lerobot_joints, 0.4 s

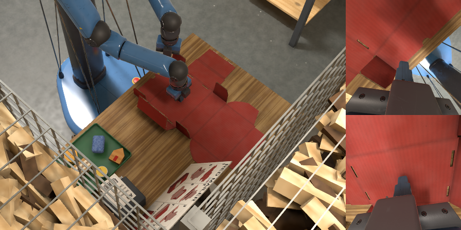R joints -20 18 69 7 -85 19, 512 -29 802, -1 12 -99, 1 -99 -12, 0. L joints -27 -7 104 3 -93 -31, 364 59 825, 3 -8 -100, -84 -54 2, 0. Torso joints 747. Base. Camera 1129 -846 2503, -30 38 -87, 74 67 4
{"right_j1.pos": -20.2, "right_j2.pos": 17.7, "right_j3.pos": 69.4, "right_j4.pos": 6.8, "right_j5.pos": -85.0, "right_j6.pos": 19.3, "right_grip.pos": 0, "left_j1.pos": -26.6, "left_j2.pos": -7.4, "left_j3.pos": 104.3, "left_j4.pos": 3.4, "left_j5.pos": -93.2, "left_j6.pos": -30.5, "left_grip.pos": 0, "t1.pos": 746.5, "forward.pos": 0.0, "left.pos": 0.0, "turn_left.pos": 0.0}

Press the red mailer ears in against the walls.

{"right_j1.pos": -20.3, "right_j2.pos": 19.4, "right_j3.pos": 63.3, "right_j4.pos": 6.5, "right_j5.pos": -80.8, "right_j6.pos": 19.0, "right_grip.pos": 0, "left_j1.pos": -26.0, "left_j2.pos": -13.2, "left_j3.pos": 108.2, "left_j4.pos": -1.6, "left_j5.pos": -91.7, "left_j6.pos": -62.7, "left_grip.pos": 0, "t1.pos": 746.3, "forward.pos": 0.1, "left.pos": -0.1, "turn_left.pos": 0.0}
